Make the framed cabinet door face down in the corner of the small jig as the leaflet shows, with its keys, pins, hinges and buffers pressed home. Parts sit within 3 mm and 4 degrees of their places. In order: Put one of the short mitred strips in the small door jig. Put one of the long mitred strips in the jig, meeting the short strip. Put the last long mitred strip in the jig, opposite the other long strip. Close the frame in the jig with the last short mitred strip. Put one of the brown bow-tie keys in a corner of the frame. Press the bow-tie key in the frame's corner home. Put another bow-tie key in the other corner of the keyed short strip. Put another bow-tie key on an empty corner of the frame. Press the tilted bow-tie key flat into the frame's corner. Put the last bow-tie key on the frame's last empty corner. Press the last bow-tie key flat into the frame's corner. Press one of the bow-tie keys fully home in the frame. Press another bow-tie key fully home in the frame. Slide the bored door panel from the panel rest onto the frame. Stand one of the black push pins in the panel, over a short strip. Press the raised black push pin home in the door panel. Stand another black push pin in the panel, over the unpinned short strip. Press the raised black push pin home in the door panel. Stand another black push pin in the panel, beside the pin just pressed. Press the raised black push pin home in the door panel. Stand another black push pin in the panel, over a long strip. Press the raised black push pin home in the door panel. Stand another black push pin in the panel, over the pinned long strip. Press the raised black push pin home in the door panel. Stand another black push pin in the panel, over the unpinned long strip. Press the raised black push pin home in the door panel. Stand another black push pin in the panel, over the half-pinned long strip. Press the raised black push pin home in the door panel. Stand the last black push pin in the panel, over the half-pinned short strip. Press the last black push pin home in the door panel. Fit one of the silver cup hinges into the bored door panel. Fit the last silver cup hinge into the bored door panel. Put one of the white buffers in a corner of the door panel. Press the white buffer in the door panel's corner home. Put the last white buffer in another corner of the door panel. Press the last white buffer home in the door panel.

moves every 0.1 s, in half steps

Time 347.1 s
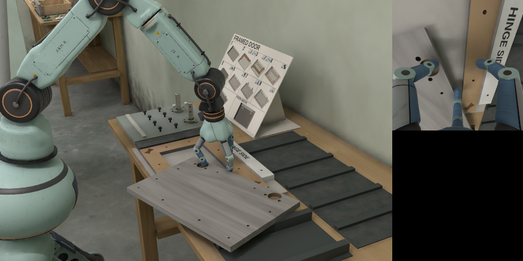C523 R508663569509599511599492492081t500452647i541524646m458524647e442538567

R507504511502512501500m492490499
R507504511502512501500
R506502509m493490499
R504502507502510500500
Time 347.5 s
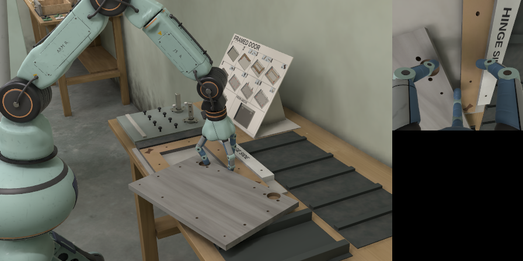C523 R509663570509599511599493489080t500452647i541524646m457524646e443539568

R503502505
hold
hold
Rm494490500
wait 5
R500504502m495490499
R501504504
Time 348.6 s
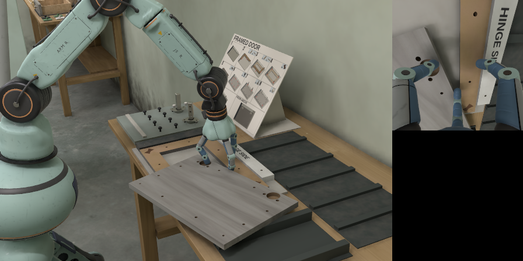C523 R510663571509599511599492487080t500452646i541524646m458524647e443539568

R504504507502508501500
R504504509t500508500m495490500
R503504512500508500500
R503504512
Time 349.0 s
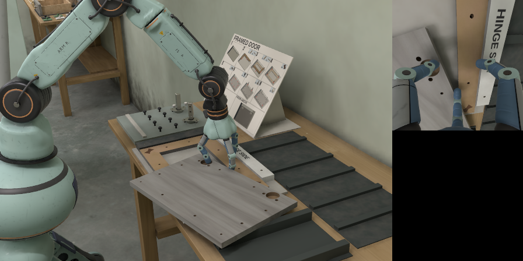C523 R511663572509599510599493486080t500453647i541524646m457524647e443540569

R503504512502508500500
R503502512m496490499
R503502512502508500500t500507499
R503502512502508500500m497490499
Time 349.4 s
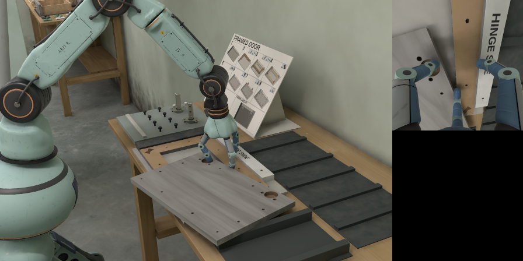C523 R511663574509599510598493484079t500453647i541524646m458523647e444540570

R503502512t500506499
R503502512502508500500
R503502512
R501500512500506500500t500505499m497492500
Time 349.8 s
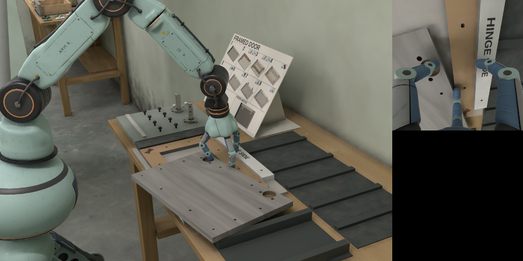C523 R512663576509599511598493482079t500454647i541524646m458522647e444540571

R501500512500506500500
R501500512m497493500
R501500510500506500500t500504499
R501500510m497494499
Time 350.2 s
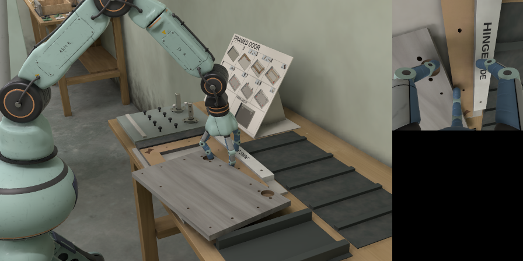C523 R512663578510599510598492480079t500454646i541524646m458522647e444540572

R502500510m497495499
R503500512502506500500
R501502512t500503500m498496500
R501502514m498496500
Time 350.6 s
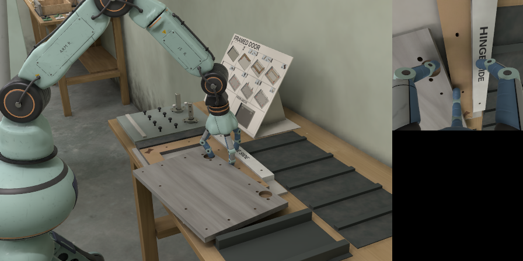C523 R513663581510599510597492478078t500455646i541524646m457522646e444541573

R501502514500504500500m498497500
R501502514t500501500m499497500
R501502514500506500500t500500501m499498500
R501502514t500499500
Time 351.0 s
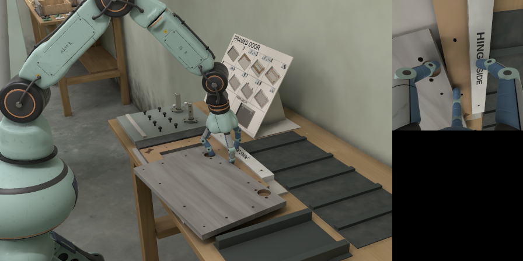C523 R513663583510599510597493477078t500455646i541524646m458522647e444541574

R501502512m499499500
R501502512502504500500t500498500
R501502512t500498501
R501502514500504500500t500497501m499499500
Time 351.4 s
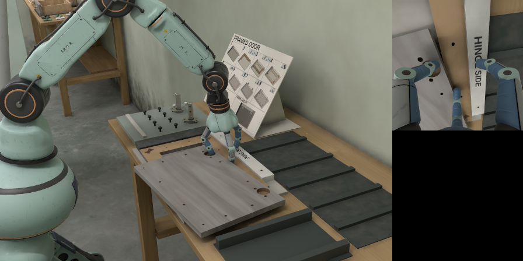C523 R513663585509599510597493476078t500454646i541524646m458522647e444541575

R501502514m499500500
R501502514500504498500
R499502513500506498500t500497500m499501500
R499502513
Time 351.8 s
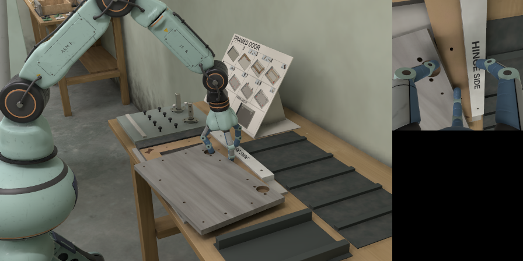C523 R513663587510599509596493474078t500453647i541524646m459523647e444541576

R499502513502504500500
R501502512502504500500m498500500
R501502512500504498500
R501502512500504498500
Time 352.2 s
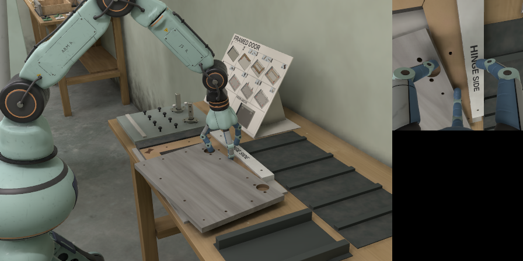C523 R513663589510599510596493472080t500452646i541524646m458524646e444541577

R501502510t500498501m499500500
R500502508
hold
Rt500499500
hold
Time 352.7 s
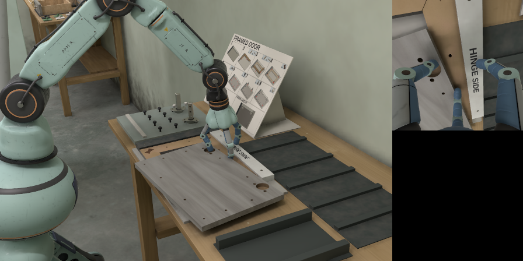C523 R513663590510599510596493472080t500451647i541524646m458524646e444541578

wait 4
Rt500499500
Rt500500501
R501502504500504500500t500500501
R501502506t500500501
R502502508500504498500t500500499
R502502510t500500499m499499500
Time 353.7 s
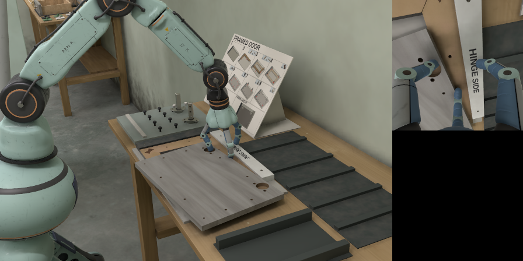C523 R513663591510599509595493471080t500452647i541524646m459525646e444541578

R501502512500506498500
R501500512500506498500
R501500512500506498500
R501502512
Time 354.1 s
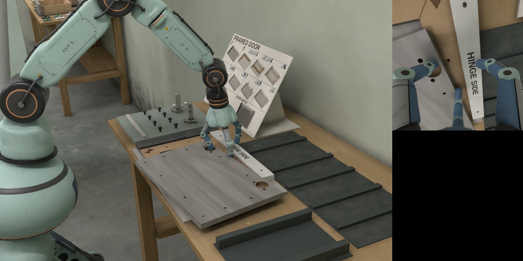C523 R513663593511599508595492468079t500452646i541524646m460526646e444541579

R501502514500506498500m497497500
R501502512
R501502512500506498500
R501502512m496496501
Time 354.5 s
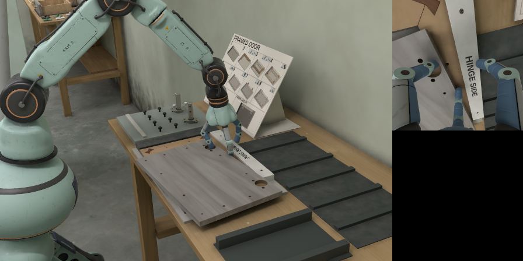C523 R513663595511599508594492467079t500452646i541524646m461526646e444542580

R501502514500506498500m495496501
R501502514500506498500t500500501
R499502513500508498500m494496500
R499502513m494495500
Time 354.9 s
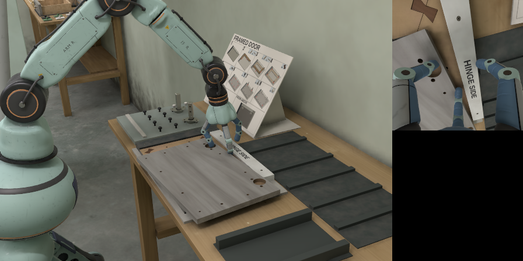C523 R513663597512599507593492465079t500452646i541524646m461525647e443542582

R501500498500498500500
Rm493495499
Rm493497499
Rm492498499
